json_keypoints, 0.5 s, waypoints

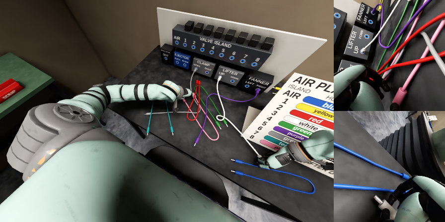R 331 -255 11, 20 18 -96, -86 50 -9, 2, tips 16 29 90, 16 48 92, 5 38 53. L 462 161 16, 25 25 -94, -80 60 -5, 14, tips 14 -21 90, 14 -58 91, 5 -36 62. Base. Head 30 56. Camera 101 35 535, 40 28 -87, 50 -87 -5
{"right": {"points": [306.2, -276.4, 126.9, 340.0, -260.8, 12.3, 321.1, -249.9, 10.3], "thumb": [15.6, 28.5, 90.3], "index": [15.7, 48.1, 92.0], "middle": [5.3, 37.8, 52.9]}, "left": {"points": [432.6, 131.6, 128.2, 448.9, 171.2, 14.9, 475.8, 151.0, 16.7], "thumb": [14.3, -20.5, 90.3], "index": [14.2, -57.6, 91.4], "middle": [5.4, -36.2, 62.2]}, "base": [0.0, 0.0, 0.000], "head": [0.522, 0.977]}

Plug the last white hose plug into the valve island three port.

{"right": {"points": [306.2, -276.3, 126.9, 339.2, -260.2, 12.3, 321.9, -250.3, 10.4], "thumb": [18.2, 45.7, 79.2], "index": [18.3, 32.9, 82.8], "middle": [5.3, 37.9, 52.9]}, "left": {"points": [432.2, 129.6, 113.7, 448.8, 169.1, 0.3, 475.8, 148.1, 2.1], "thumb": [14.3, -20.1, 90.3], "index": [14.1, -57.5, 91.4], "middle": [5.4, -36.2, 62.4]}}
